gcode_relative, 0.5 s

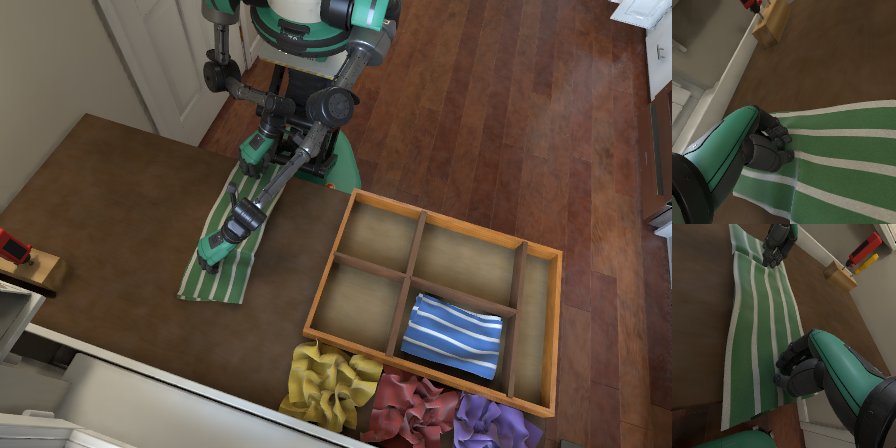R 414 -5 746, 0 1 -100, 87 -49 0, 8, tips 15 35 124, 21 58 126, 4 58 125, -12 59 121, -28 61 109. L 704 -3 746, 0 0 -100, -63 78 0, 9, tips 15 -35 125, 21 -60 125, 5 -59 126, -12 -59 122, -28 -60 109. Base. Camera 1046 359 1764, -47 -8 -88, -30 95 7

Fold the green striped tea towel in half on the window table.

T1 G91 G1 X-0.1 Y-0.2 Z-0.4 A0.0 B0.0 C0.0 S9.8
T1 M100 (thumb) -1.0 1.4 -0.4
T2 G91 G1 X0.0 Y0.0 Z0.0 A0.0 B0.0 C0.0 S8.6
T2 M100 (index) -0.1 1.1 0.6
T2 M100 (middle) -0.3 1.4 -0.2
